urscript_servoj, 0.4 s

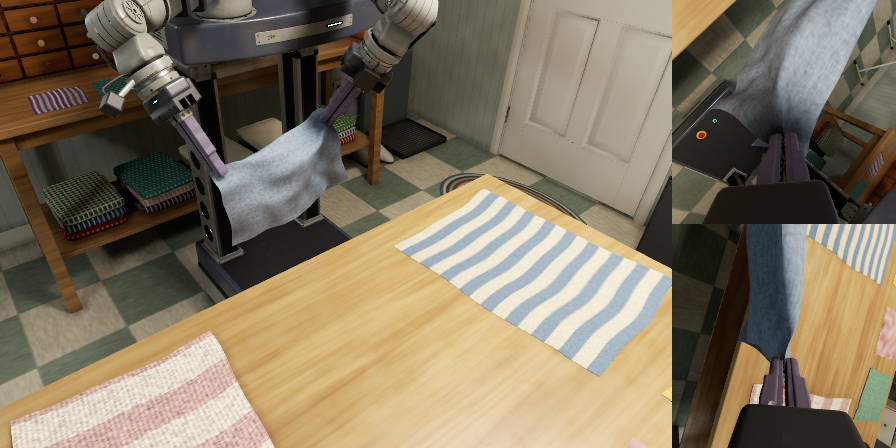R joints 42 46 61 32 -80 -151, 540 -449 1020, 49 27 -83, 82 19 54, 2. L joints -28 107 119 32 -104 -4, 495 -203 1022, -46 -33 -82, -45 -71 54, 2. Torso joints 729. Camera 1182 -717 1417, -63 49 -60, 61 79 1
servoj([0.7417, 0.046, 0.061, 0.5669, -1.3932, -2.6382]) # right
rq_move(248) # right
servoj([-0.4866, 0.107, 0.119, 0.5536, -1.8193, -0.0646]) # left
rq_move(248) # left
set_torso([0.729])

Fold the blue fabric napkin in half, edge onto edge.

servoj([0.7443, 0.046, 0.061, 0.5710, -1.3937, -2.6408]) # right
rq_move(255) # right
servoj([-0.4855, 0.107, 0.119, 0.5555, -1.8210, -0.0650]) # left
rq_move(238) # left
set_torso([0.724])
